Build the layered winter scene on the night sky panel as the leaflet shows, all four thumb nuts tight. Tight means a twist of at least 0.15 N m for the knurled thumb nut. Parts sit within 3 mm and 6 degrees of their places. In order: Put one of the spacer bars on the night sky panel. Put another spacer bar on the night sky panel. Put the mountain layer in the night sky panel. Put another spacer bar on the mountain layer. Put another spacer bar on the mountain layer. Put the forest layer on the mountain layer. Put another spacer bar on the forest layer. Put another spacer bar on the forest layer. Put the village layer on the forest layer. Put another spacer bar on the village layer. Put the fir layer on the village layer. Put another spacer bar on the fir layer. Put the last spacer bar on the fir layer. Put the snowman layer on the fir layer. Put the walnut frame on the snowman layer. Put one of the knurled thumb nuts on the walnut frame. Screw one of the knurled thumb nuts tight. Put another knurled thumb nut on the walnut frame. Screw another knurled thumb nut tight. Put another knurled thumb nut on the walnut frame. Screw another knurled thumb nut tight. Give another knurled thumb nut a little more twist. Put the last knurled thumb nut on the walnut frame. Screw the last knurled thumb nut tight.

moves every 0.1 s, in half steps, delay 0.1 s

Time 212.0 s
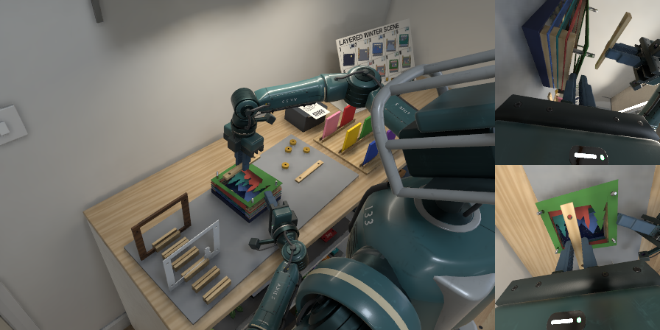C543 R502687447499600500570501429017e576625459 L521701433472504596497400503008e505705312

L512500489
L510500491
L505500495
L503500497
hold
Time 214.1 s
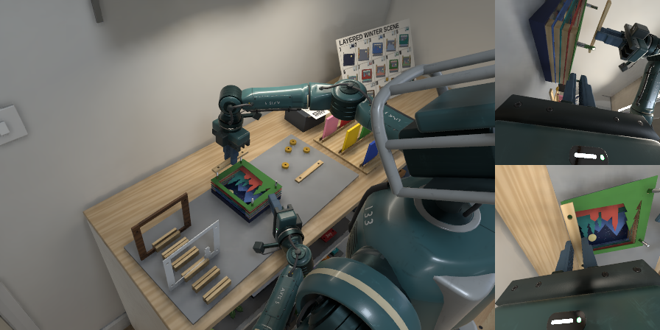C543 R493694460499600500570500429017e567632453 L523701431472504596497400503008e506706310

R497510503
hold
hold
hold
hold
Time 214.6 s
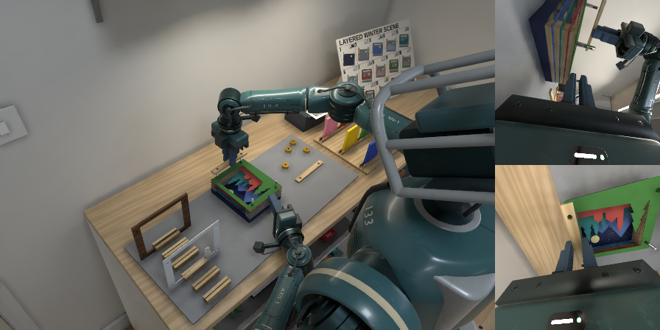C543 R492696461499600500570501429017e567633452 L523701431473503596497400503008e506706310

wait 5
R500502502
R500504502500500498500
R500506502
R498508500
R498510500
R500512500
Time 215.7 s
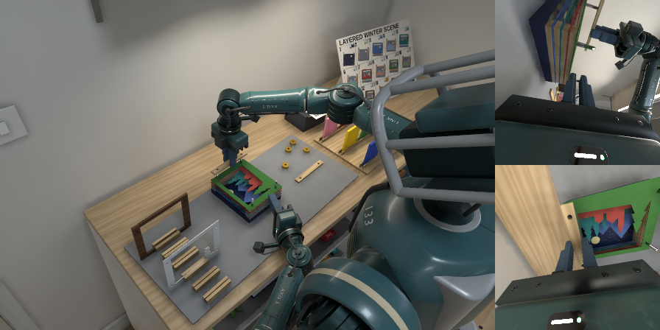C543 R492697461500600500570500429017e566634452 L523701431472503596497400503008e506706310

R500512500
R500512502
R500510500
R500510500
R500512500
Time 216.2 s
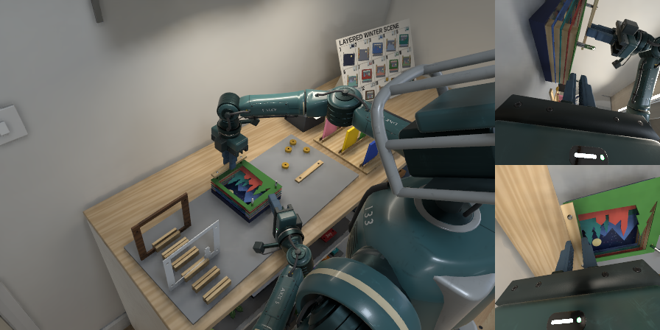C543 R492701461500600500570500429017e566636452 L523701431472503596497400503008e506706310

R500512500
R500510500
R500508500
R500506500
hold
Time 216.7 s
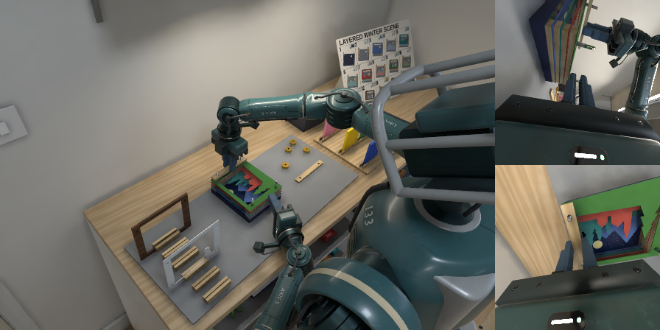C543 R492703461500600500570500429017e566637451 L523701431473503596497400503008e506706310

hold
R500500500500500500517
hold
hold
hold
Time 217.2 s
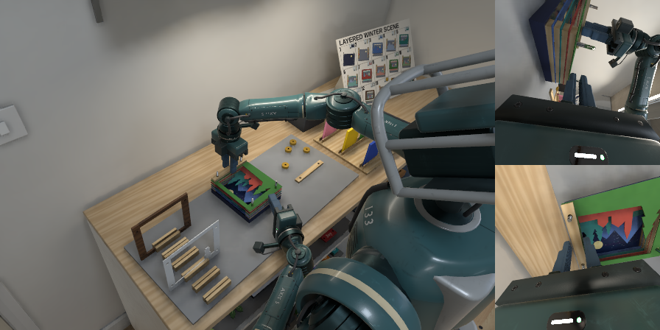C543 R492704461500600500570500429028e566637451 L523701431473503596497400503008e506706310

hold
hold
R500484500
R500466500
R507448502
R520442505
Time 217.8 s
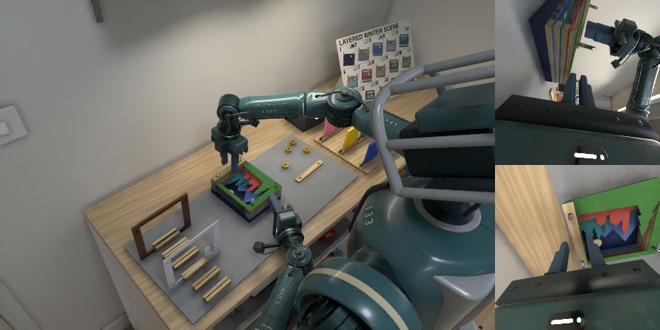C543 R492700461500600500570500429034e566636452 L523701431473503596497400503008e506706310

R546462511
R569488514
R581502517
R581506517e579488542
R581508517e581488535
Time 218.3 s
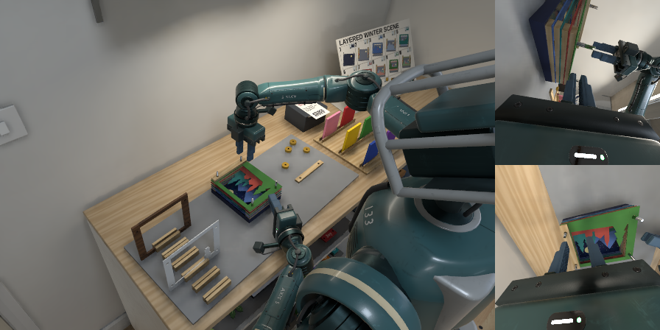C543 R506692464499600500570501429034e581629462 L523701431473503596497400503008e506706310

R581508517
R581506517498498500500
R582506516
R582508516
R582508516
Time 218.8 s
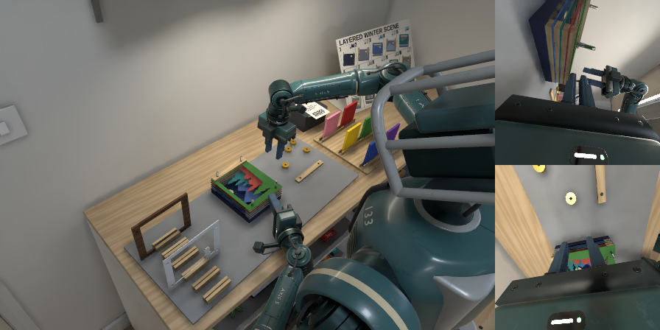C543 R528694469498600500571501430034e603628471 L523701431473503596497400503008e506706310

R581508517
R579508517
R577516518
R572526515
R554546511
